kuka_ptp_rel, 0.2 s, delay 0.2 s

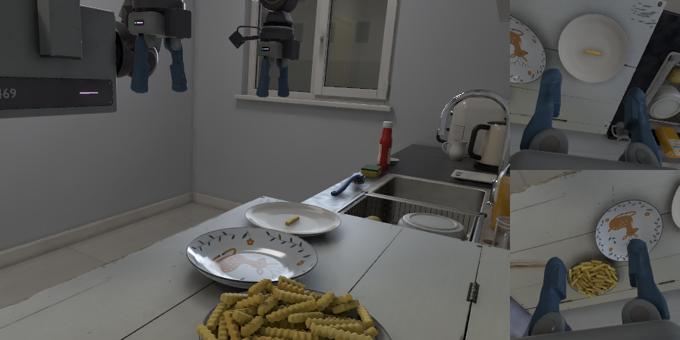R joints 151 -3 48 92 38 -59 11, 368 -25 283, 1 2 -100, 1 100 2, 63. L joints 163 1 -9 104 -3 -58 -10, 388 272 274, 0 0 -100, 5 100 0, 64. Torso joints 480. Camera 796 -464 297, -50 84 -22, 85 52 5

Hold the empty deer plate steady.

R: PTP_REL {A1 -2.93, A2 5.24, A3 -0.23, A4 4.92, A5 -2.06, A6 8.43, A7 2.76}
R: GRIP(20.1)
L: PTP_REL {A1 -3.68, A2 -0.50, A3 -0.99, A4 -1.00, A5 -2.07, A6 2.44, A7 -6.77}
L: GRIP(26.2)
